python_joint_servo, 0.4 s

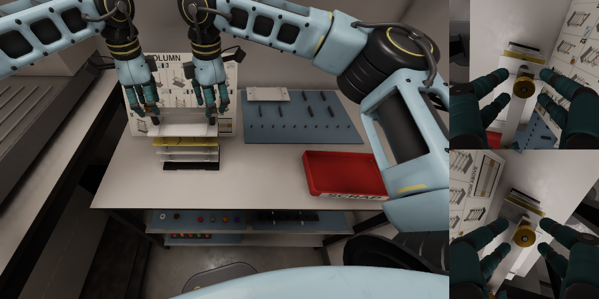R joints 101 23 -87 81 -81 99 46, 511 -75 253, 0 0 -100, -98 -22 0, 36, tips 19 -26 131, 19 26 131, -19 26 131, -19 -26 131. L joints 108 18 -99 69 -74 93 49, 550 84 253, 1 0 -100, 100 -1 1, 36, tips 18 26 131, 19 -26 131, -19 -26 131, -19 26 131. Torso joints 763. Base. Camera 127 -18 574, 58 -14 -80, -24 -97 0
right.servo_j([1.762, 0.402, -1.511, 1.414, -1.420, 1.727, 0.809])
right.gripper.move(0.036)
right.move_thumb(0.019, -0.026, 0.131)
right.move_index(0.019, 0.026, 0.131)
right.move_middle(-0.019, 0.026, 0.131)
right.move_ring(-0.019, -0.026, 0.131)
left.servo_j([1.881, 0.322, -1.724, 1.199, -1.286, 1.626, 0.854])
left.gripper.move(0.036)
left.move_thumb(0.018, 0.026, 0.131)
left.move_index(0.019, -0.026, 0.131)
left.move_middle(-0.019, -0.026, 0.131)
left.move_ring(-0.019, 0.026, 0.131)
torso.move(0.763)
base.move(0.000, 0.000, 0.000)

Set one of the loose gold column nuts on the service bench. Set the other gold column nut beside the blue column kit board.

right.servo_j([1.752, 0.417, -1.494, 1.419, -1.404, 1.711, 0.803])
right.move_thumb(0.018, -0.027, 0.131)
right.move_index(0.019, 0.027, 0.131)
right.move_middle(-0.019, 0.027, 0.132)
left.servo_j([1.872, 0.343, -1.706, 1.210, -1.269, 1.605, 0.850])
left.move_thumb(0.019, 0.027, 0.131)
left.move_index(0.019, -0.027, 0.131)
left.move_middle(-0.019, -0.027, 0.131)
